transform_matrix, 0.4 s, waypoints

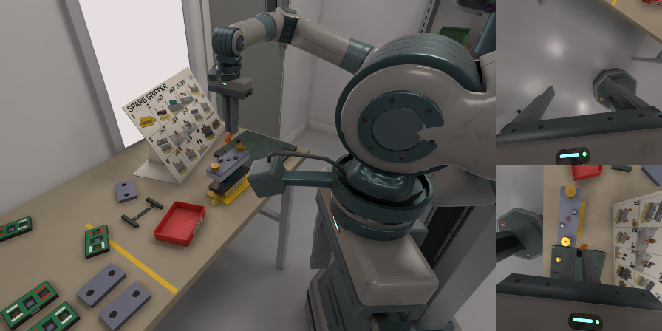R 598 -202 181, 0 0 -100, 81 -59 0, 14. L 462 429 276, 0 0 -100, 0 -100 0, 128. Base. Camera 563 588 604, -2 -81 -59, -100 3 -1
right matrix: 0.586 0.810 0.003 0.598 0.810 -0.586 0.003 -0.202 0.004 0.001 -1.000 0.181; gripper: 0.014
left matrix: 1.000 0.001 -0.001 0.462 0.001 -1.000 -0.002 0.429 -0.001 0.002 -1.000 0.276; gripper: 0.128
base: 0.000 0.000 0.000

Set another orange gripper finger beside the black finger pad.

right matrix: 0.587 0.810 0.000 0.583 0.810 -0.587 -0.002 -0.274 -0.002 0.001 -1.000 0.121; gripper: 0.000
left matrix: 1.000 0.001 -0.001 0.462 0.001 -1.000 -0.001 0.429 -0.001 0.001 -1.000 0.276
